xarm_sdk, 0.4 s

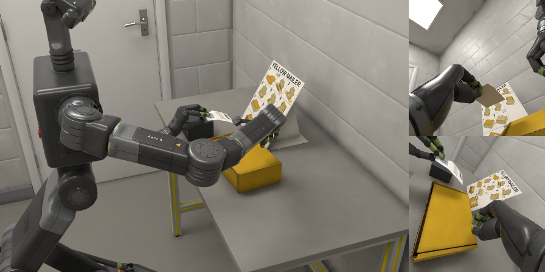R 591 -77 953, 7 19 -98, 36 91 20, 4, tips 15 37 124, 21 56 126, 4 56 125, -12 56 122, -28 58 109. L 451 113 985, 99 9 -7, -7 -1 -100, 0, tips 15 -40 124, 21 -51 126, 4 -52 124, -12 -47 121, -28 -49 109. Base. Camera 24 -1335 1802, 24 82 -51, 96 -29 -3
right.set_servo_cartesian([591.1, -77.4, 952.6, 168.2, -0.4, 158.7])
right.set_gripper_position(31)
right.move_thumb(15.0, 37.5, 124.4)
right.move_index(20.9, 55.9, 125.8)
right.move_middle(3.9, 56.2, 124.9)
right.move_ring(-12.3, 56.5, 121.6)
right.move_little(-27.6, 58.2, 109.3)
left.set_servo_cartesian([450.9, 113.3, 984.7, -94.0, -0.1, -85.0])
left.set_gripper_position(0)
left.move_thumb(14.8, -40.1, 124.4)
left.move_index(20.8, -50.6, 125.7)
left.move_middle(4.0, -51.9, 124.5)
left.move_ring(-12.2, -47.1, 120.6)
left.move_little(-27.6, -48.9, 109.1)
base.move(0.0, 0.0, 0.0)

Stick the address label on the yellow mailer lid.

right.set_servo_cartesian([591.3, -77.6, 952.4, 168.2, -0.4, 158.8])
right.set_gripper_position(30)
right.move_thumb(15.1, 37.5, 124.4)
right.move_index(20.3, 55.7, 125.7)
right.move_middle(4.7, 56.0, 125.3)
right.move_ring(-12.3, 56.4, 121.6)
right.move_little(-27.5, 58.2, 109.3)
left.set_servo_cartesian([471.4, 62.7, 980.8, -94.0, -0.1, -84.6])
left.move_thumb(16.7, -50.4, 121.2)
left.move_index(20.4, -43.1, 123.2)
left.move_middle(4.5, -47.5, 122.5)
left.move_ring(-12.6, -47.3, 121.4)
left.move_little(-27.6, -48.9, 109.0)
base.move(0.0, 0.2, 0.0)
